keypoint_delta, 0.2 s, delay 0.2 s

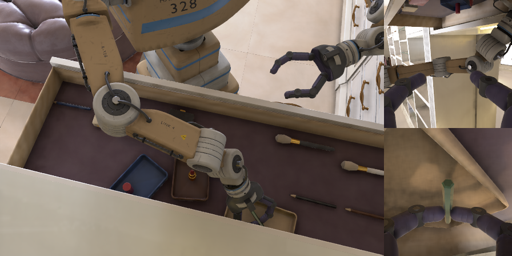R 172 884 113, 45 77 -45, 85 -20 50, 5, tips 0 -12 129, 0 10 130. L 213 682 415, -92 17 -36, 37 0 -93, 54, tips 0 36 146, 0 -35 146. Camera 906, 0 92 40, 100 0 0

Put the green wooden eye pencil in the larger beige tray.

R497516496509498504500500501t500501500i500498499 L500500500501500496498500504t500500500i500500500
